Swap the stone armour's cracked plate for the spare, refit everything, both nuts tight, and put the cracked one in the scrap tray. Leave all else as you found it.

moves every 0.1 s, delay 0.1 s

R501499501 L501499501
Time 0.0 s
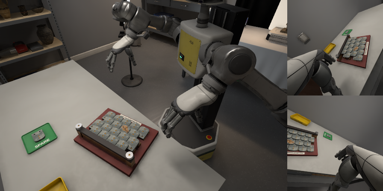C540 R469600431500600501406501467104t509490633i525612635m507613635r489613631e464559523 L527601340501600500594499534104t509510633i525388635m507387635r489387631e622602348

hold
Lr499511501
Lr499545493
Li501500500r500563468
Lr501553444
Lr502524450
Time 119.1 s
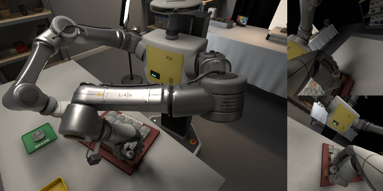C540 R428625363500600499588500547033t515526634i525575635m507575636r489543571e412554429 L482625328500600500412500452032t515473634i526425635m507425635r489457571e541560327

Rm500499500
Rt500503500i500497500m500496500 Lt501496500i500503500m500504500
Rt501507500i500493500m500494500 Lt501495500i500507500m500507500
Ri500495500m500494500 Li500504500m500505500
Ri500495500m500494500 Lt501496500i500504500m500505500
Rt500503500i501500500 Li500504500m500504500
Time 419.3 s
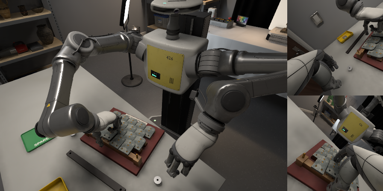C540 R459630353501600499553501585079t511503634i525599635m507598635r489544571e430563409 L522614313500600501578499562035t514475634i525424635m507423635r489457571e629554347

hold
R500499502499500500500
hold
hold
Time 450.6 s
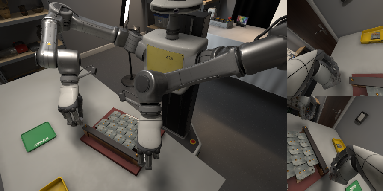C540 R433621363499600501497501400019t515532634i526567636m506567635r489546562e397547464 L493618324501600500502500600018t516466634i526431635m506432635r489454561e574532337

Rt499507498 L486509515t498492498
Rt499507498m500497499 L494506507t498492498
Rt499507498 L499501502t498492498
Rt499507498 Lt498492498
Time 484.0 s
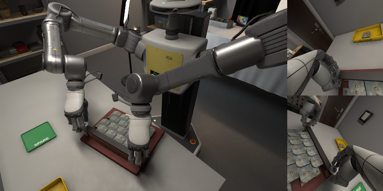C540 R435625362498600501497501400033t515526634i526575636m507575635r489544571e398547462 L489625329499600501502499600032t515473634i526425635m507425635r489457571e568532337

hold
hold
R499500501 L499500501
hold
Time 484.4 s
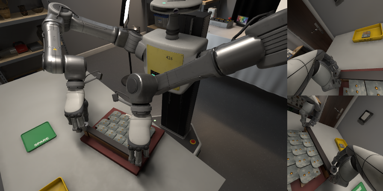C540 R435625362498600501497501400033t515526634i526575636m507575635r489544571e398548462 L488625329499600501502499600032t515473634i526425635m507425635r489457571e567532337

hold
R501499500
hold
Rt500501500i500498500m500499500
Rt501504500i500495500m500496500 Lt501496500i500503500m500504500
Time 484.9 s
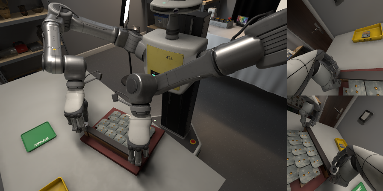C540 R435625362499600501497501400032t515526634i526575636m507575635r489544571e398548462 L488625329499600501502499600032t515473634i526425635m507425635r489457571e567532337

Rt501507500i500494500m500495500 Lt501493500i500507500m500508500
Rt501504500i500494500m500495500 Lt501496500i500510500m500505500
Rt501504500i500494500m500495500 Lt500497500i500504500m500505500
Rt500503500i500499499m500495500 Lt500498500i500499500m500499500
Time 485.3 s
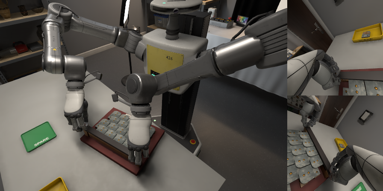C540 R435625362499600501497501400021t515532634i526569636m506569635r489544571e398548462 L488625329499600501502499600021t515468634i526431636m507431635r489457571e567532337

Rt500499500i499497499m501500500 Lt500500501m500499500
Rt500504499i499495499m500499499r500500499 Lt500497499i499504499m500502499
Rt500508497i499492498m500498498r500500497 Lt500493498i499507499m500506498r500500497
Rt500506499i499494499m500498499 Lt501489496i499508498m500507497
Rt500507498i499493498m500498499r500500497 Lt501489497m499506498r500500497
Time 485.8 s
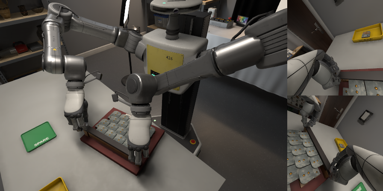C540 R435625362499600501497501400018t516533634i526568636m507567634r489544569e398548461 L488625329499600501502499600019t516467634i526432635m507431635r489457569e567532337

Rt500508498m500497499r500500497 Lt501489497i499507498m499506498r500500497
Rt500508498r500500497 Lt501489497r500500497
R501499502t500508498r500500497 Lt500489497r500500497
Rt500508498m500498500r500501497 Lt500489497r500499497
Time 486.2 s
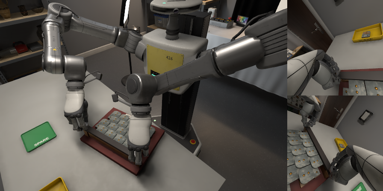C540 R435625362499600501497501400018t516533634i526568636m507566634r489544566e398548462 L488625329499600501502499600018t516466634i526432635m506432635r489457566e567532337

Lt500489497r500499497
R501499502t500509498i498491498m500497499r500501497 Lt500489497r500499497
Rt501511497m500496498 Lt500489497r500499498
R501499502t501511497i498490497r500501498 Lt500489497r500499498
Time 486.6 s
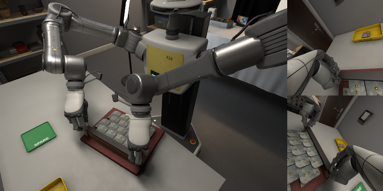C540 R435625362499600501497501400017t516534634i526568636m507566635r489545562e398548462 L488625329499600501502499600018t516467634i526432635m506432635r489455562e567532337

R501499502500504500500t501511497 L501499501500504500500t500489497r500499499
R502499502500514500500t500511497r500501499 L501499501500515500500t500489497r500499499
R502500502500524500500t500511497 L501499501500525500500t500489497
R502499502500529501500t500510497 L502499501500529501500t500489497i499507498e530512493
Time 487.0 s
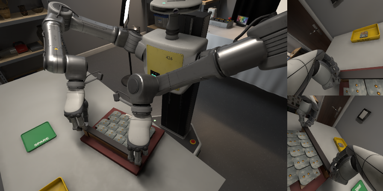C540 R435625362499600501484501401017t516534634i526568636m507566634r489546561e401543459 L488625329500600501516499599018t516467634i526432635m506433635r489454560e573535336

R502499502500530501500t500510497 L502500501499529501500t500489497
R502499502500530501500t500510497 L501499501499529501500t500489497
R502500501500530501500t500510497e522486474 L501499501500529501500t500489497
R502499501500530501500t500510497e522488473 L502499501500529501500t500489497
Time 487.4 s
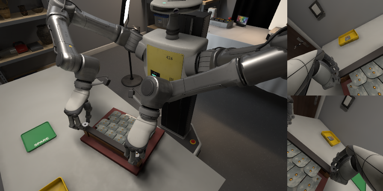C540 R435625362499600501445500416017t516534634i526568636m507566634r489546560e409536451 L489625329500600500554500584018t516467634i526433635m506433635r489454560e586540334

R502499501500529501500t500510497e521491473 L502499501500529501500t500489497
R502499501500529500500t500510497e521494473 L501499500500530500500t500490497
R502499501500530500500t500511497 L501499500500530500500t499490497
R502499501500530500500t500510497 L501499500500529501500t499490497
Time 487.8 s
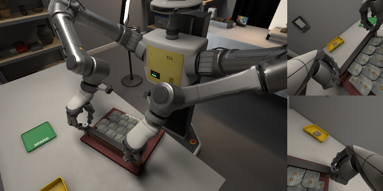C540 R435625362500600501416500446017t516534634i526568636m507566634r489546560e417533442 L489625329500600500584500554017t516466634i526432635m506433635r489454560e594542334

R501499501500530501500t500510497 L502499500500529501500t499490497m501504499e508503501
R501499501501529501500t500510497 L502499500500529500500t499490497i499508498e503503499
R501499500501529500500t500511497 L501499500500529500500t499490497e499503498
R501499500500529500500t500511497 L501499499500529500500t499491498m500505498e494503496
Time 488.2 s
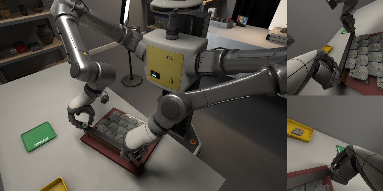C540 R434625362500600501401500485017t516534634i526568636m507566634r489546560e424534433 L489625328500600500599500515017t516466633i526432636m507432635r489454560e597543335

R501499501500530500500t500511497m500497499 L500500500500529500500t499491498
R501499500500530500500t500511497 L500500500500529500500t499491498
R501499500500529500500t500511497 L501500501500529500500t499491497
R501499500500529500500t500511497 L501499501500529500500t499491497
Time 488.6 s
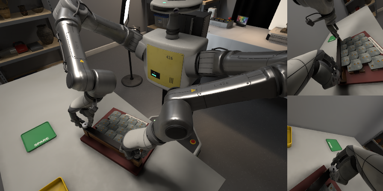C540 R434625361501600501404500527017t516534634i526568636m507566634r489546560e428537425 L489625328499600499597501474017t516465634i527432636m507432635r489454560e595549331

R501499500500529500500t500511497 L501499500500530499500t499491497
R500499500500529500500t500511497e508513485 L500499500501530499500t499492498i497509497e478517488
R500499500500529500500t500511497 L500499501501530500500t499492498i497510497e475514489
R500498501499529500500t500511497 L500499501500529500500t499492498
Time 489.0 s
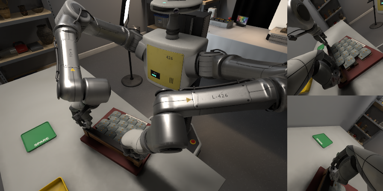C540 R434625362501600501423500563017t516533634i526568636m507566634r489546560e431541420 L489625327499600500578501437017t516465633i526431636m507432635r489454560e589555326

R500499501499529500500t500511497 L500499500500529499500t499492498
R500499501500529500500t500511497 L500499501500530499500t499492498
R500499501500529500500t500511497 L499500501500530499500t499492498e468510493
R499499501500529500500t500511497 L499500501500529499500t499492498e468508495
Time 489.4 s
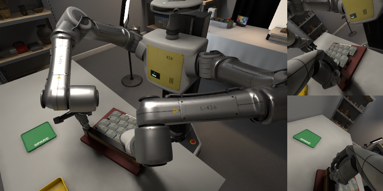C540 R434625362501600500455500589017t516533634i526568636m507566634r489546560e430547416 L489625327498600500545501411017t516465634i526431636m507432635r489454560e579560323

R499499501499529500500t500511497 L500499501500529499500t499492498e468508496
R499499501499529500500t500512497 L500499501499530499500t499492497e468509497
R499499501500529500500t500512497 L499499501499530500500t499492497e469508498
R498499501500529499500t501512496 L500500501499529500500t499492497e470507499
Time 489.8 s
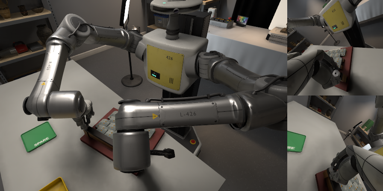C540 R434625362500600499495501600017t516533634i526567636m507566634r489546560e427552415 L488625327498600500505500400017t516466634i526432636m507432635r489454560e568563322

R498499501499529499500t501512496 L500500501499529499500t499492498e470506500
R498499502499529500500t500511496 L499499501499530499500t499492498e470505502
R498499502500530500500t500511497 L499499501499530499500t499492498e471500503
R498499502499530500500t501512497 L500500501499529499500t499491498e474500504
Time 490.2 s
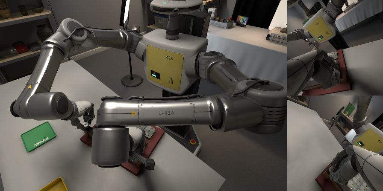C540 R434625362500600499536501593017t516533634i526567636m507565634r489546560e422555418 L488625327497600500464499407017t516466633i525432636m507432635r489454560e558564322

R498499502499529500500t501512497m499498500 L500500501499529499500t499491498e476501503
R498499502499529500500t501512497 L499499501499530499500t499491497i499509497e478503504
R498499502499529499500t501512497 L499500501499530500500t499491497e479495506
R498499503499529499500t500512497 L499500502499529500500t499491497e481487509
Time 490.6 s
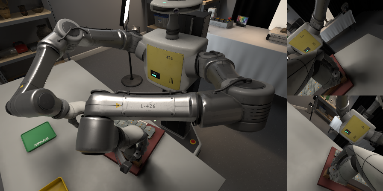C540 R434625362499600499571501570017t516533634i526567636m506566635r489546560e416555423 L488625328498600501429499429017t516466634i526432635m507432635r489454560e551562324

R498499503499525500500t500512497 L499499502499525499500t498491498e483484509
R499499503499514500500t500512497 L499499501499515499500t498491498e488491506
Rt500512497 L500499501t498491498
Rt500512497 Lt499491498
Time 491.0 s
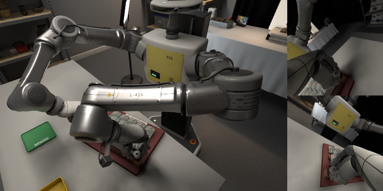C540 R434625362499600499588502548017t516533634i526567636m506566635r489546560e412554428 L487625328498600501412499452017t516466634i526433635m507433635r489454560e547558326

R500499502500500500500t500512497 Lt499491498
Rt500512497 Lt499490497
R499499502t500512497 Lt499490497
Rt500512497 Lt499490497
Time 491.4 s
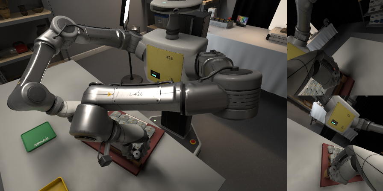C540 R434625362499600499588501547017t516533634i526567636m506566635r489546560e412554428 L487625328498600501412499452017t516467634i526433635m507433635r489454560e547558326

Rt500512496 Lt499491498
Rt500511496 Lt499491498m500504499
Rt500511496 Lt499491498
Rt500511497 Lt499490497
Rt500511497 Lt499490497
Rt500507498i499494498m500498499 Lt499494498i499505498m500503499
Rt500502500i500499500m500499500 Lt500499500i500501500m500501500
Rt500499500i500501500m500501500 Lt500501500i500499500m500499500
hold
Rt500499500i500501500m500501500 Lt500501500i500499500m500499500
Ri500501500m500501500 Lt500501500i500499500m500499500
Rt499497500i500504500m500504500 Lt499504500i500496500m500496500
Rt499495500i500506500m500508500r500499504 Lt499505500i499494500m500493500r500502504
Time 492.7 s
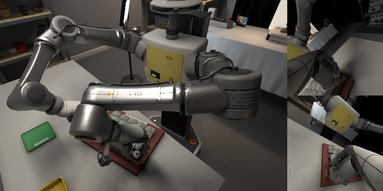C540 R434625363499600499588501547022t515531634i526570636m506568635r489546560e412554428 L487625328498600501412499452022t515469634i526430635m507431635r489454560e547558327

Rm501508500r500499506 Lr500503507
Rm501504500r500499506 Li500498500m500497500r500503507
Ri499500499m501500500r500499506 Lr500501506
Rm500499500r500499505 Lm500501500r500500504
